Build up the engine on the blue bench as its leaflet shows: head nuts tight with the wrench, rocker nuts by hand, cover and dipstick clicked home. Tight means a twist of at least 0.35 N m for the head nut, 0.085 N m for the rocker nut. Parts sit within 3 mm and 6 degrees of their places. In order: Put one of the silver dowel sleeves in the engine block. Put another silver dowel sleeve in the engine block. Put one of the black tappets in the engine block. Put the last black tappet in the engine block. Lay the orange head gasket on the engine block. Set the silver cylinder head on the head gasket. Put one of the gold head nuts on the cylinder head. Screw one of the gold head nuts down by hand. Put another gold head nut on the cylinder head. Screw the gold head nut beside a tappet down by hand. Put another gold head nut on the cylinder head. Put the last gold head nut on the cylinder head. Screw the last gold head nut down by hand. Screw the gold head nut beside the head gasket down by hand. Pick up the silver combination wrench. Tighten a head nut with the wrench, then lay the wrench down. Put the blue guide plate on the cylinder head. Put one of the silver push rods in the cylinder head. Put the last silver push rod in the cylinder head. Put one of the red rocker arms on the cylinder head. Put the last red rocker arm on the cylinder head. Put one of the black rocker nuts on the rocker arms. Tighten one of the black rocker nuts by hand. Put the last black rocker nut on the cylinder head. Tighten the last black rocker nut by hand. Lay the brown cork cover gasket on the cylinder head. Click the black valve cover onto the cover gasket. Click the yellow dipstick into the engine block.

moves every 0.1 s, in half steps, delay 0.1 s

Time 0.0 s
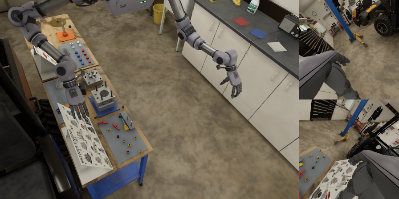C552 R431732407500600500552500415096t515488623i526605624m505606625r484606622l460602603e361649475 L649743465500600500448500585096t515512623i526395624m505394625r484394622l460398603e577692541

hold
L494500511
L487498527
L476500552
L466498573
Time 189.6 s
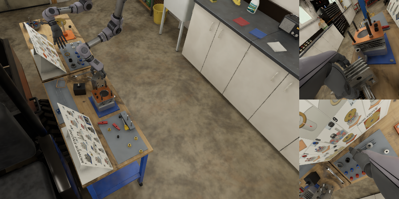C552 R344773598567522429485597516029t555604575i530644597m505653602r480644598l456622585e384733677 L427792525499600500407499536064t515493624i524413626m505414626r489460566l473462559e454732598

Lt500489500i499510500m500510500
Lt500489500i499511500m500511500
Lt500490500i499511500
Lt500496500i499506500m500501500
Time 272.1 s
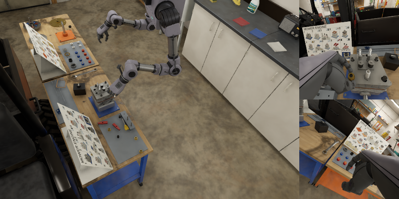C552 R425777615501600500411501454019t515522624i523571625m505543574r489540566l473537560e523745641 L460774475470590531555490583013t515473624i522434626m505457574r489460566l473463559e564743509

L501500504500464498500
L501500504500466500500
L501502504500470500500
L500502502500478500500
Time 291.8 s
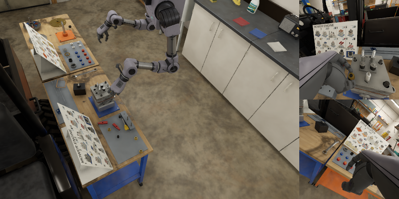C552 R425777615501600500411501454019t515522624i523571625m505543574r489540566l473537560e523745641 L460774475467591526545491589011t515472624i522435626m505457574r489460566l473462560e561745517

L521500493
L523500501
L510500508
L497502507
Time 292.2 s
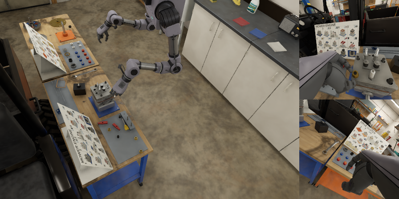C552 R425777615501600500411501454019t515522624i523571625m505543574r489540566l473537560e523745641 L464774474467591526545491589011t515472624i522435626m505457574r489460566l473462560e566744515

L487500505
L484500503
L485500505i500502499
L489500506
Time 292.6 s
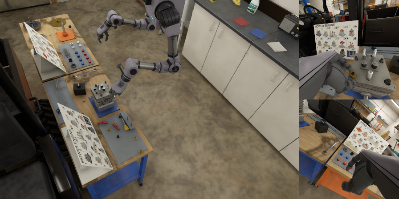C552 R425777615501600500411501454019t515522624i523571625m505543574r489540566l473537560e523745641 L462774475467591526545491589011t515472624i522434626m505457574r489460566l473462560e564744517

L490500508
L492500510i500502500
L493500514
L495500513
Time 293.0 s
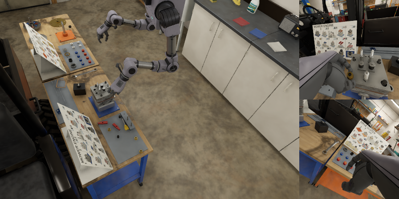C552 R425777615501600500411501454019t515522624i523571625m505543574r489540566l473537560e523745641 L460774476467591526545491589011t515472624i522434626m505457574r489460566l473462560e560745519

L492500512i500503499
L490500510
L488500501i500500501
L487502488i500498500
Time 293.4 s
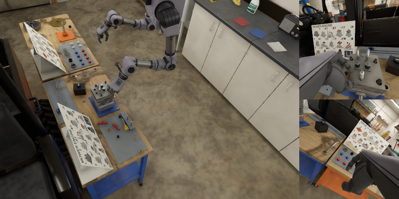C552 R425777615501600500411501454019t515522624i523571625m505543574r489540566l473537560e523745641 L458774479467591526545491589010t515472624i522437625m505457574r489460566l473462560e558746524

L488502482i500498500
L488500482
L497498486
L506500491
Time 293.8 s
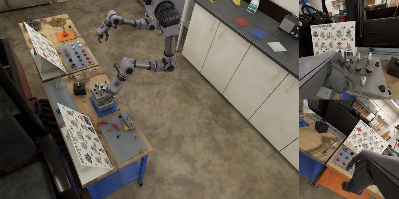C552 R425777615501600500411501454019t515522624i523571625m505543574r489540566l473537560e523745641 L456774475467591527545491589011t515472624i522435625m505457574r489460566l473462560e556746520

L513502495
L514500499
L514500497
L513500493
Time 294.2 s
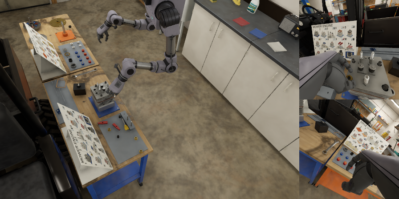C552 R425777615501600500411501454019t515522624i523571625m505543574r489540566l473537560e523745641 L458774475467591526545491589011t515472624i522435625m505457574r489460566l473462560e558746518

L510500492
L508500490
L506500489
L505500487
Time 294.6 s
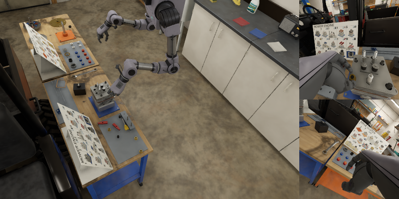C552 R425777615501600500411501454019t515522624i523571625m505543574r489540566l473537560e523745641 L460774473467591526545491589012t515473624i522435625m505457574r489460566l473462560e561745515

L507500486t499497500
L510500488
L512500499t500496500
L515500511t501499500
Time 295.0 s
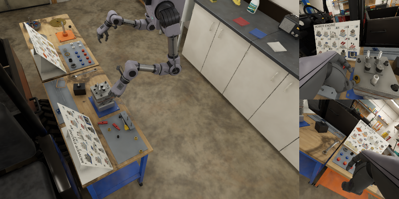C552 R425777614501600500411501454019t515522624i523571625m505543574r489540566l473537560e523745641 L462774470467591526545491589011t514472625i522435625m505457574r489460566l473462560e564744511

L514500517
L512500516
L503500514t500501500
L492500510
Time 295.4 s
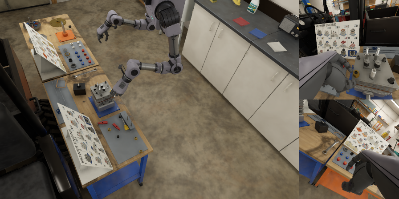C552 R425777615501600500411501454019t515522624i523571625m505543574r489540566l473537560e523745641 L465774474467591526545491589010t515471625i522435625m505457574r489460566l473462560e566743514

L487500505
L484500503
L487500505i500502500
L487500507
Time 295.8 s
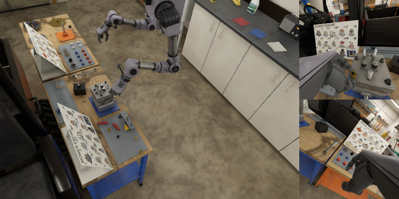C552 R425777615501600500411501454019t515522624i523571625m505543574r489540566l473537560e523745641 L462774475467591526545491589011t515472625i522434625m505457574r489460566l473462560e564744517

L490500508i500502500
L490500510i500502500
L494500511
L497500513i500503500
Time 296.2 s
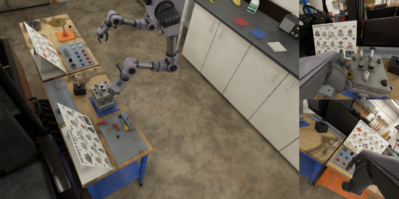C552 R425777615501600500411501454019t515522624i523571625m505543574r489540566l473537560e523745641 L460774476467591526545491589011t515472625i522435626m505457574r489460566l473462560e560745520

L495500513
L490500510
L486500501
L485500489i500499500
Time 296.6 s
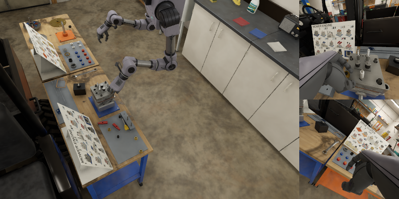C552 R425777615501600500411501454019t515522624i523571625m505543574r489540566l473537560e523745641 L458774479467591526545491589010t515472625i522437626m505457574r489460566l473462560e558746524

L488500482
L490500482
L497500486i500499500
L506500491
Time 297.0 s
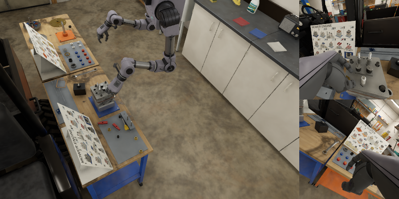C552 R425777615501600500411501454019t515522624i523571625m505543574r489540566l473537560e523745641 L456774475467591527545491589010t515472625i522436626m505457574r489460566l473462560e556746520

L513500495
L514500497
L514502497
L513502493
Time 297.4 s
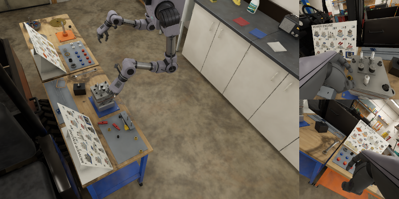C552 R425777615501600500411501454019t515522624i523571625m505543574r489540566l473537560e523745641 L458774474467591526545491589011t515472625i522435626m505457574r489460566l473462560e558745518

L510500492
L508500490
L506500489
L505500487
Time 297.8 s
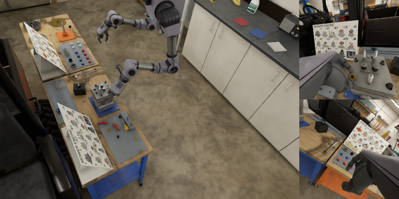C552 R425777615501600500411501454019t515522624i523571625m505543574r489540566l473537560e523745641 L460774473467591526545491589012t515474625i522435626m505457574r489460566l473462560e561745515

L507500486t500497499
L508500490t500496499
L507500505t500496499
L502500518t500499500
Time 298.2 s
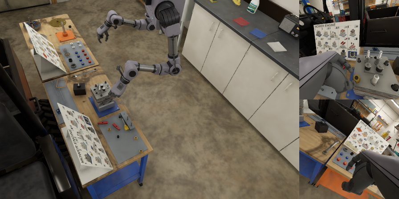C552 R425777614501600500411501454019t515522624i523571625m505543574r489540566l473537560e523745641 L462774471467591526545491589010t515472624i522435626m505457574r489460566l473462560e564744511

L493500524
L487500517
L488500511t500501500
hold
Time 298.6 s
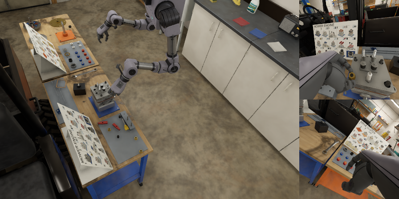C552 R425777615501600500411501454019t515522624i523571625m505543574r489540566l473537560e523745641 L460774475467591526545491589010t515471624i522435626m505457574r489460566l473462560e562745517

L500500500
hold
hold
hold
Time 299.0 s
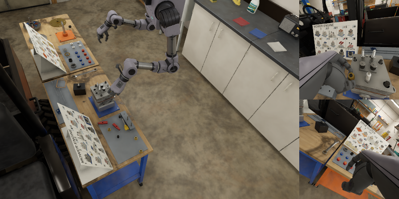C552 R425777615501600500411501454019t515522624i523571625m505543574r489540566l473537560e523745641 L460774475467591526545491589011t515472624i522435626m505457574r489460566l473462560e561745517

L507498494
L512498491
L519498492
L518500498
L511500502
